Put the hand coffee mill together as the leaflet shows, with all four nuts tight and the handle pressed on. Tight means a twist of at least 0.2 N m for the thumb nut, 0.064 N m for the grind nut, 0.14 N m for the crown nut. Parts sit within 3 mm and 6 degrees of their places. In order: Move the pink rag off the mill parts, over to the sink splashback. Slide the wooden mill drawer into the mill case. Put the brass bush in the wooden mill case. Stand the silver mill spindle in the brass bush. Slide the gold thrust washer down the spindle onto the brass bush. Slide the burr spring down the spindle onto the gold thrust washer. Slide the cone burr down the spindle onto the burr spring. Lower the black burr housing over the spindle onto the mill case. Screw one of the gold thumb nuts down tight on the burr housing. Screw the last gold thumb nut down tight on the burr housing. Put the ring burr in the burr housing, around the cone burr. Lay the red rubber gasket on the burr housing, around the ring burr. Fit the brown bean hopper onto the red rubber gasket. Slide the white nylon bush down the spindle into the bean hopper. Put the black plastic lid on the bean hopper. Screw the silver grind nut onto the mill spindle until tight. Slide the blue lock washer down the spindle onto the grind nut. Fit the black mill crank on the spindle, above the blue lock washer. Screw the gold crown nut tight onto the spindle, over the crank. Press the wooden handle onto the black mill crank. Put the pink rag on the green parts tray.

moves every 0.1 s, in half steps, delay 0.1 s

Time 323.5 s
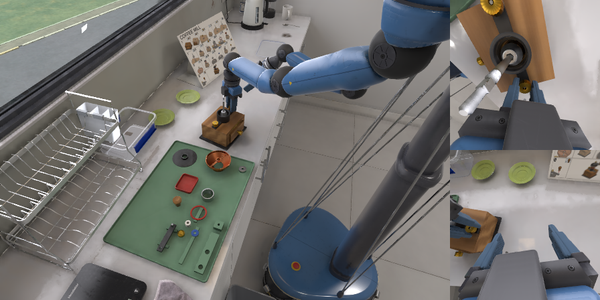C545 R528687543436575513520500598094e627652485 L508698508500600500460500592025e549620442

L498500500500600502500
L498498500500602502500
L498498500500602500500
L498498500500600500500
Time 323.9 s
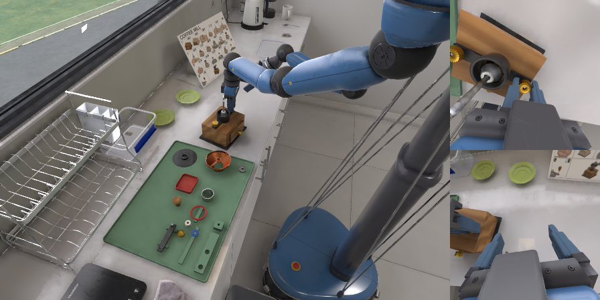C545 R528687543436575513520500598094e627652485 L508698508500600500543500590025e549621442

L498498498500600502500
L498498500500602502500
L500498500500602500500
L500498500500602500500
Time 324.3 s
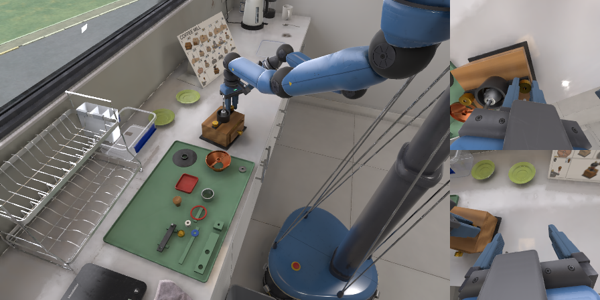C545 R528687543436575513520500598094e627652485 L508698508500600501590500544025e549621441

L500498498500600502500
L500498500500600502500
L500500500500602500500
L500500500500602500500
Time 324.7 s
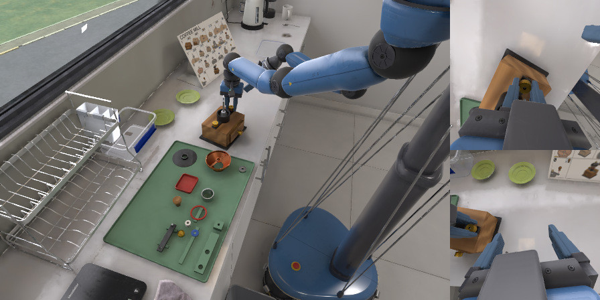C545 R528687543436575513520500598094e627652485 L508698508500600500595500470025e549621441

L500498500500600502500
L500498498500600502500
L500498498500602500500
L500498498500602500500
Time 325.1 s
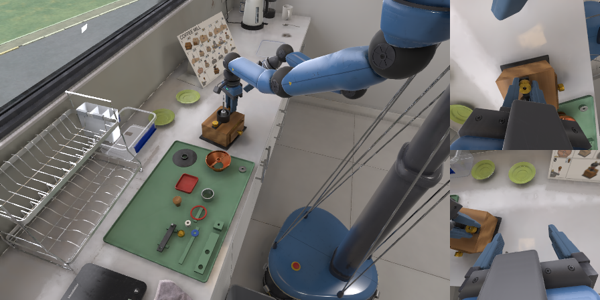C545 R528687543436575513520500598094e627652485 L508698508500600500547500412025e549621441

L500498498500600500500
L500498498500600500500
L502498498500598500500
L502498498500580500500
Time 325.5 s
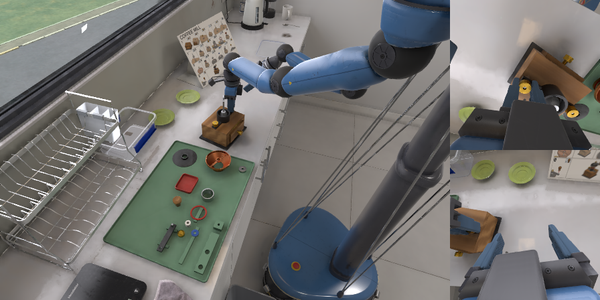C545 R528687543436575513520500598094e627652485 L508698508500600500473500404025e549620442

L502498498500558500500
L502498498500530500500
L500498498500510500500
hold
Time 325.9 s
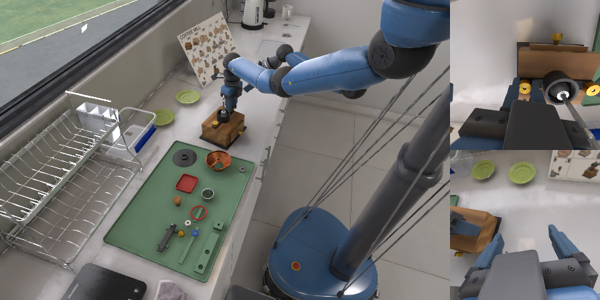C545 R528687543436575513520500598094e627652485 L508698508500600500434500425025e549620442

hold
L502498498500498500515
L502498498500498500511
hold
hold
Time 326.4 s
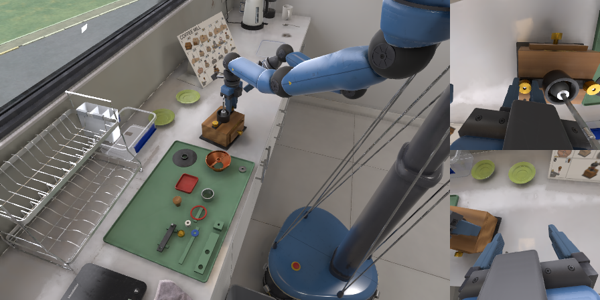C545 R528687543436575513520500598094e627652485 L508698508500600500433500425026e549620442

L500498500500496500500
L500498500500480500500
L498498500500456500500
L498500498500430500500
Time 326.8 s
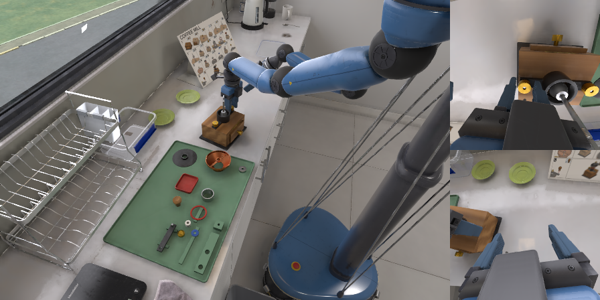C545 R528687543436575513520500598094e627652485 L508698508500600500442500418036e549621441

L500500498500410500500
L500500500500402500500
L500500500500398500500
L500500500500398500500
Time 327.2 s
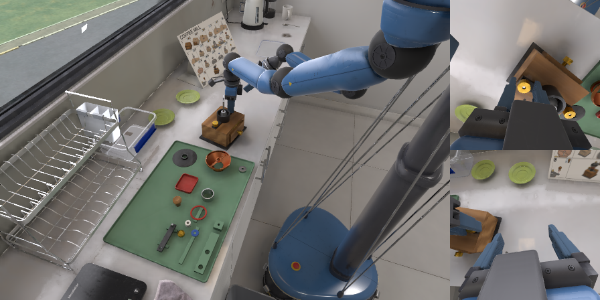C545 R528687543436575513520500598094e627652485 L508698508500600500506500400036e549621441

L502500500500400500500
L502498500500400500500
L500498500500398500500
L500498500500400500500
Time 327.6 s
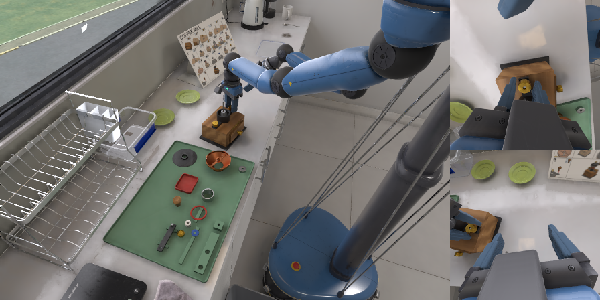C545 R528687543436575513520500598094e627652485 L508698508500600500567500426036e549621441

L500500500500400500500
L500500500500398500500
L500498500500398500500
L500498500500400500500
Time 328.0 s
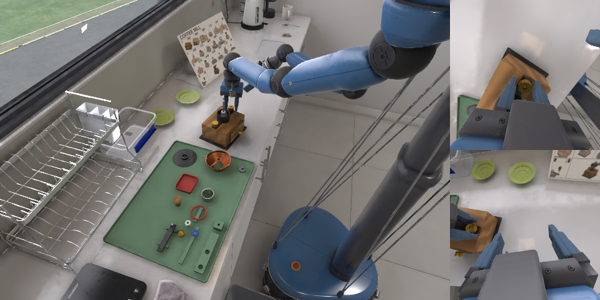C545 R528687543436575513520500598094e627652485 L508698508500600500600500493036e549620442

L500498500502400500500
L500498500502398500500
L500500498500398498500
L500500500500400498500
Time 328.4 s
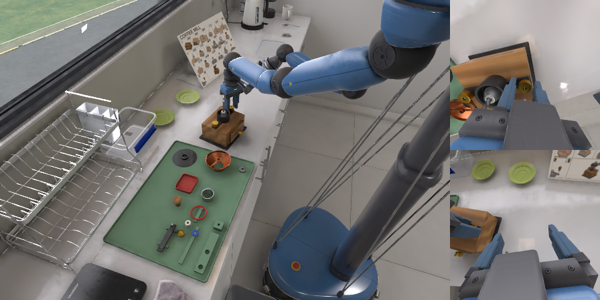C545 R528687543436575513520500598094e627652485 L508698508499600501576500564036e549621441

L500500500500400500500
L502500500500400500500
L502500500500400500500
L500500500500400500500
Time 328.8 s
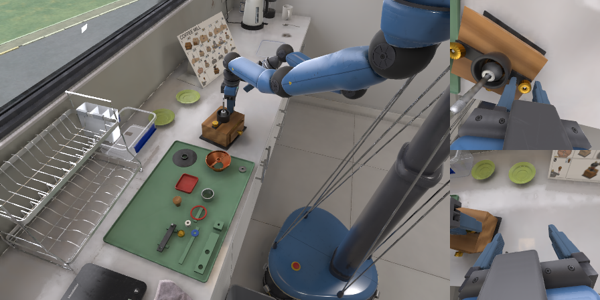C545 R528687543436575513520500598094e627652485 L508698508500600500501500600036e549620442

L500498498500398500500
L500498498502398500500
L500500500502400500500
L500500500500400500500
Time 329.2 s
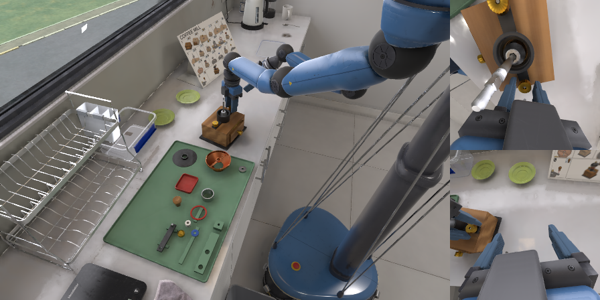C545 R528687543436575513520500598094e627652485 L508698508499600500439499579036e549621441

L500500500500400500500
L500500500500398500500
L500500500500402500500
L500498500500420500500
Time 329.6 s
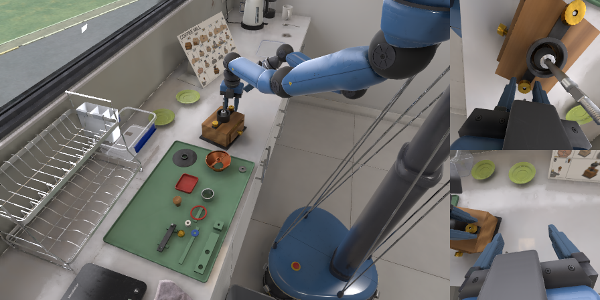C545 R528687543436575513520500598094e627652485 L508698508500600500401500514036e549621442

L500498500500444500500
L500498500502470500500
hold
hold
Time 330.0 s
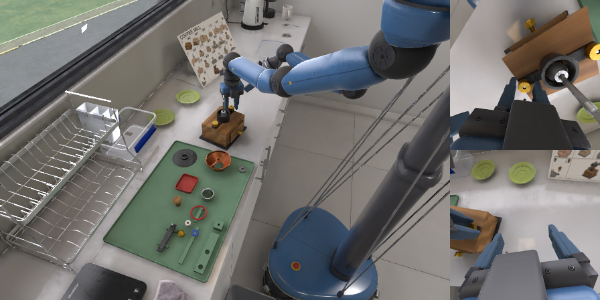C545 R528687543436575513520500598094e627652485 L508698508500600500405500470036e549621442

hold
L502502500
L502504500500500500464
hold
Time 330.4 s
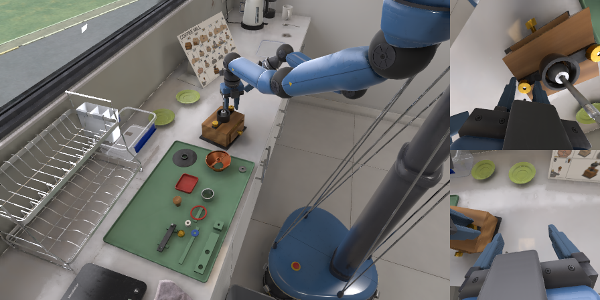C545 R528687543436575513520500598094e627652485 L508698508500600500405500470036e549621441

hold
hold
L500500500500504500500
L500500498500522500500
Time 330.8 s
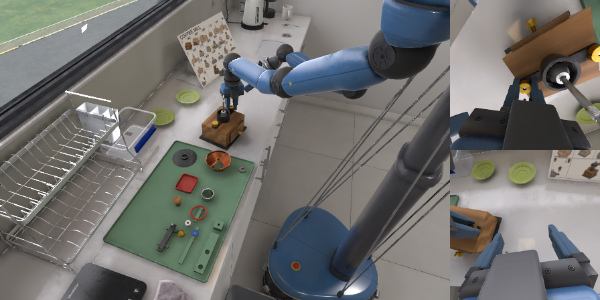C545 R528687543436575513520500598094e627652485 L508698508500600500404500471024e549621442

L500500498500546500500
L500500498498574500500
L500498498498596500500
L500498498500606500500
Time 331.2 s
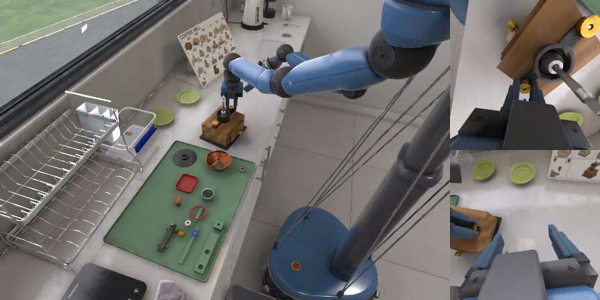C545 R528687543436575513520500598094e627652485 L508698508500600500401500513024e549621442

L500498498500608500500
L500500498500608500500
L500500498500608502500
L500500498500608502500
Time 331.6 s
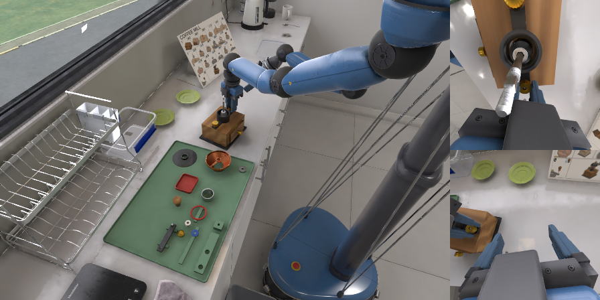C545 R528687543436575513520500598094e627652485 L508698508500600500441500581024e549621442

L500500500500608500500
L500500500500608500500
L500500498500604500500
L500500498500584500500
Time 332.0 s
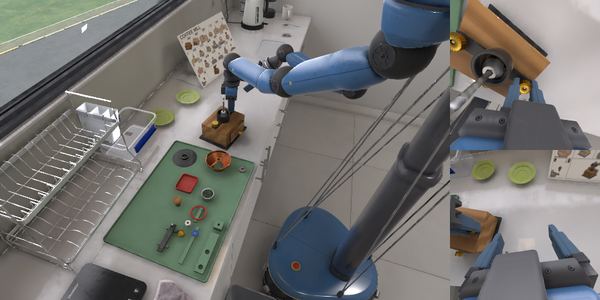C545 R528687543436575513520500598094e627652485 L508698508500600501519499598024e549620442

L500498500500560502500
L500498500500534502500
hold
hold
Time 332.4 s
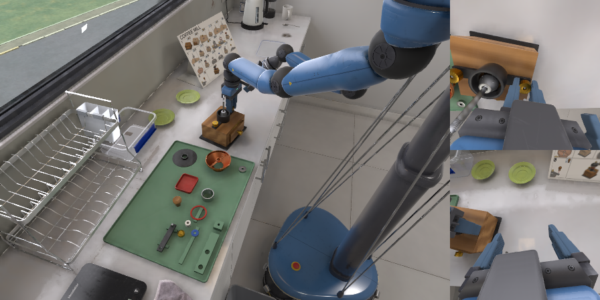C545 R528687543436575513520500598094e627652485 L508698508500600501554499584024e549621442

L500498500500544500500
L500498500500584502500
L500498500500562502500
hold
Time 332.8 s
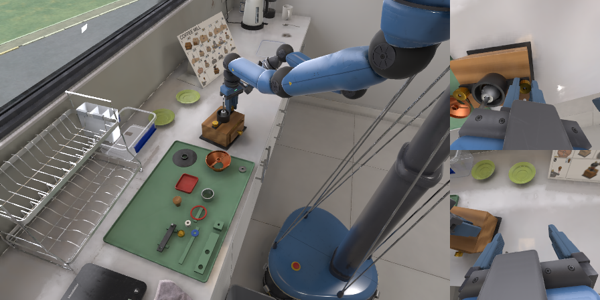C545 R528687543436575513520500598094e627652485 L508698508500600501581500559024e549621441

hold
hold
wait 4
L500498500500546500500
L500496500500584502500
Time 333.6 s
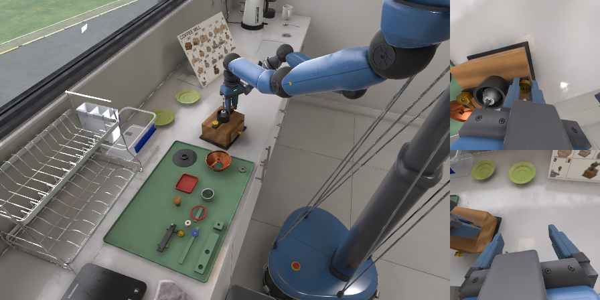C545 R528687543436575513520500598094e627652485 L508698508500600501585500552024e549621442

L500496500500560502500
L500496502500522500500
hold
hold
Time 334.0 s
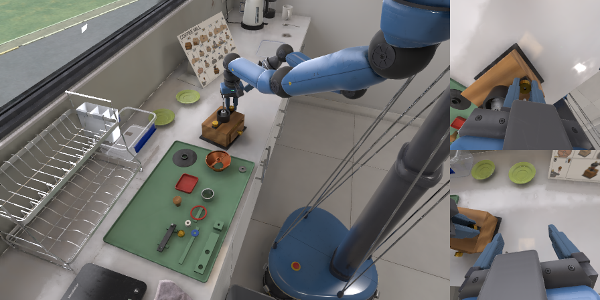C545 R528687543436575513520500598094e627652485 L508698508500600501598500518024e549620442

hold
hold
L500496500500544500500
L500496500500582502500
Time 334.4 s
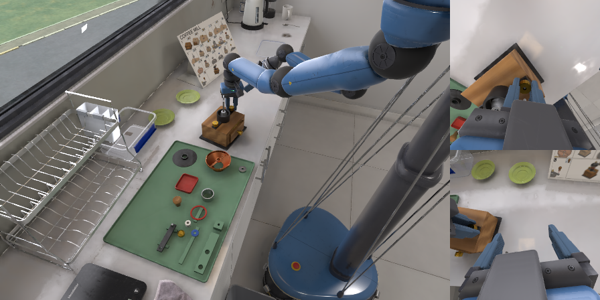C545 R528687543436575513520500598094e627652485 L508698508500600501599500513024e549620442

L500496500500562502500
hold
hold
hold
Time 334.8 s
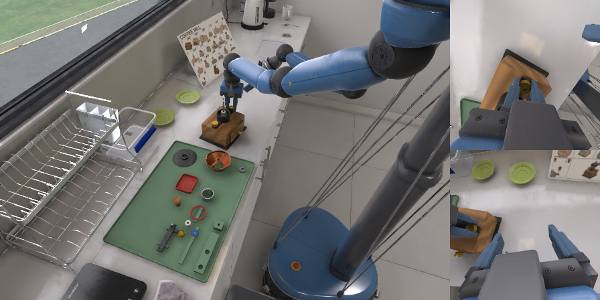C545 R528687543436575513520500598094e627652485 L508698508500600501597500478024e549621442

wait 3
L500494500
hold
hold
L500494500500546500500
L500494502500584500500
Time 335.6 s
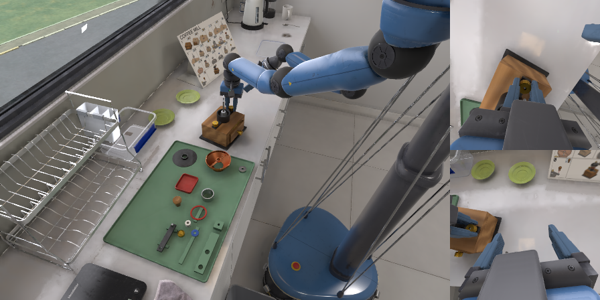C545 R528687543436575513520500598094e627652485 L508698508500600501597500478024e549621441

L500494502500562500500
L500494500500524500500
hold
hold
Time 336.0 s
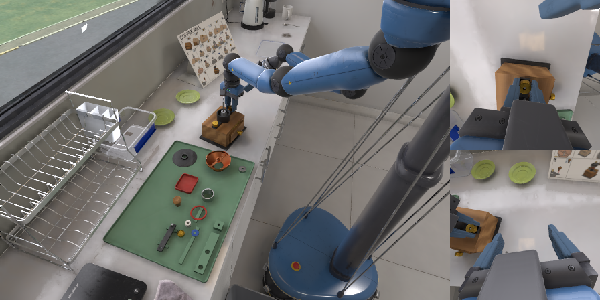C545 R528687543436575513520500598094e627652485 L508698508500600500580500440024e549620442

L500494500500546502500
L500494500500584502500
L500494500500562500500
hold
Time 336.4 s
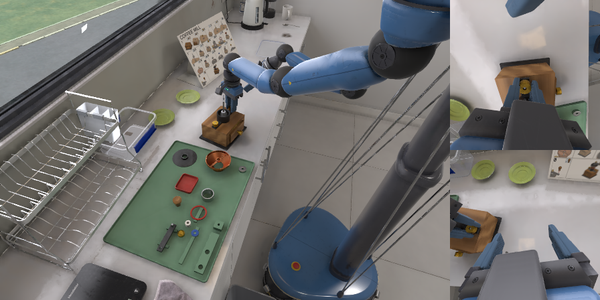C545 R528687543436575513520500598094e627652485 L508698508500600500554500416024e549620442

hold
hold
L500496500500548500500
L500496500500586502500
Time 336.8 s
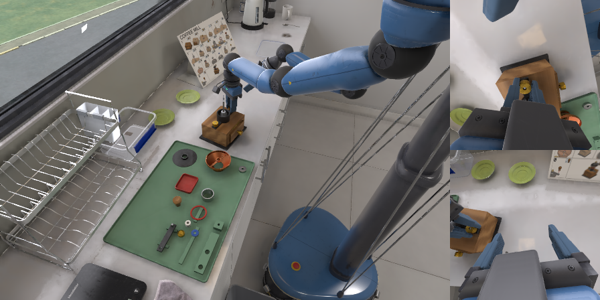C545 R528687543436575513520500598094e627652485 L508698508500600500550500414024e549620442

L500496500500562502500
L502496500500522500500
L502496500500506500500
hold
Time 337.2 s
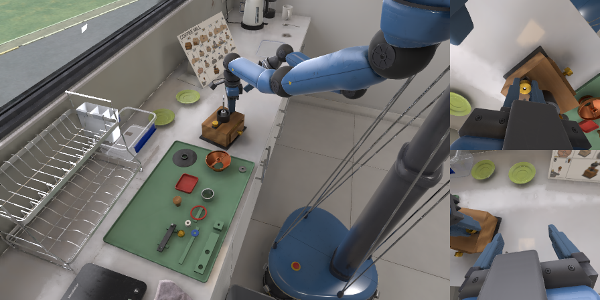C545 R528687543436575513520500598094e627652485 L508698508500600500512500401024e549620442

L500496500500502500514
L500496500500502500513
hold
hold
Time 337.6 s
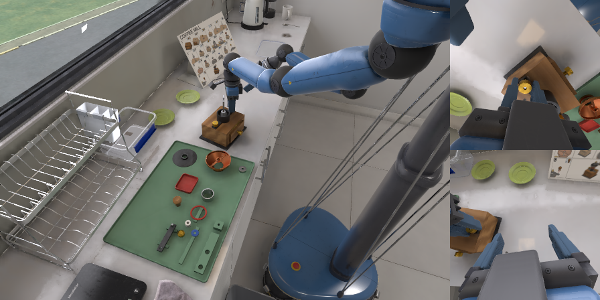C545 R528687543436575513520500598094e627652485 L508698509500600500511500401036e549620442

L502500498
L502492498
L502480498
L505468495
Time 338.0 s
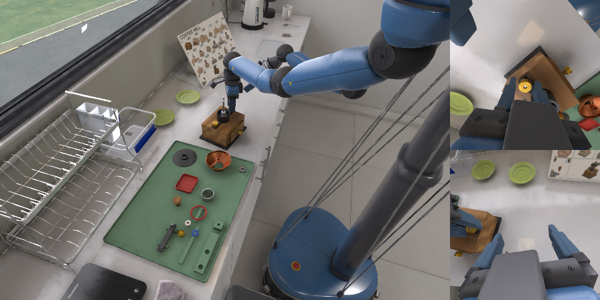C545 R528687543436575513520500598094e627652485 L508696508500600500511500401037e549621442

L512462487500498502500
L528468469499496506500
L546480449497496508505
L548488433497494510500
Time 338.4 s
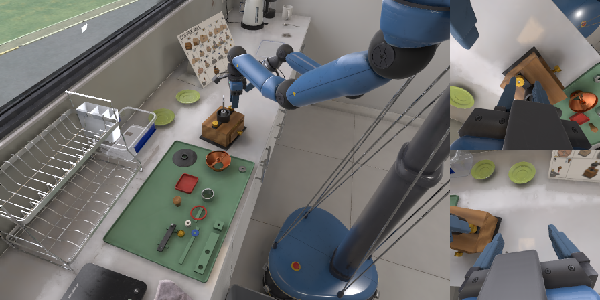C545 R528687543436575513520500598094e627652485 L513689504497600500513500401037e553628436

L540492422497492510500
L519502414497492512500
L493512408494492513506
L475514408495490511500
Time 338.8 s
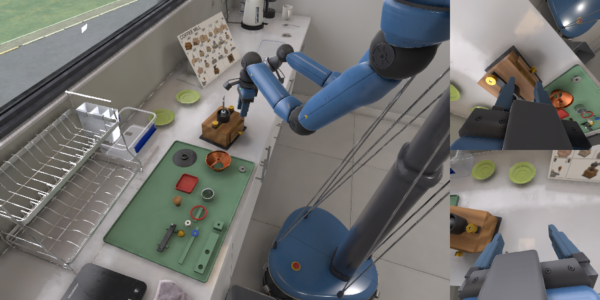C545 R528687543436575513520500598094e627652485 L519688487488599498518500402046e564642421

L467512409497490512504
L467512409497492512500
L467514407494492513503
L467516409496492514500
